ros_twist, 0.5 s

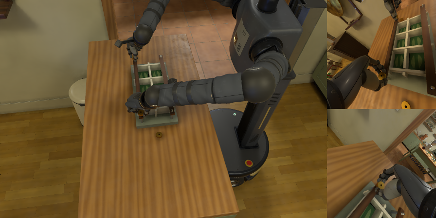R 588 -54 90, 0 0 -100, 38 -92 0, 17, tips 17 30 124, 24 61 125, 6 64 125, -10 40 64, -21 40 57. L 557 276 89, -1 0 -100, -67 74 1, 17, tips 17 -32 124, 24 -61 125, 6 -66 125, -10 -40 63, -21 -40 57. Base. Camera 512 916 930, -4 -61 -79, -100 7 0

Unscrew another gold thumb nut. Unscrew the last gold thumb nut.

right_twist: {linear: {x: -0.001, y: 0.001, z: -0.001}, angular: {x: 0.00, y: 0.00, z: 0.91}}
right_gripper: {position: 0.002}
right_thumb: {thumb_x: -0.003, thumb_y: -0.001, thumb_z: 0.000}
right_index: {index_x: 0.000, index_y: 0.000, index_z: 0.000}
right_middle: {middle_x: 0.000, middle_y: 0.000, middle_z: 0.000}
right_ring: {ring_x: 0.000, ring_y: 0.000, ring_z: -0.009}
right_little: {little_x: 0.000, little_y: 0.001, little_z: -0.006}
left_twist: {linear: {x: -0.001, y: 0.001, z: -0.001}, angular: {x: 0.01, y: -0.01, z: 0.95}}
left_gripper: {position: 0.002}
left_thumb: {thumb_x: -0.001, thumb_y: 0.002, thumb_z: 0.000}
left_index: {index_x: 0.000, index_y: 0.000, index_z: 0.000}
left_middle: {middle_x: 0.000, middle_y: 0.000, middle_z: 0.000}
left_ring: {ring_x: 0.000, ring_y: -0.001, ring_z: -0.008}
left_little: {little_x: -0.001, little_y: -0.001, little_z: -0.004}
cmd_vel: {linear: {x: 0.000, y: 0.000}, angular: {z: 0.000}}
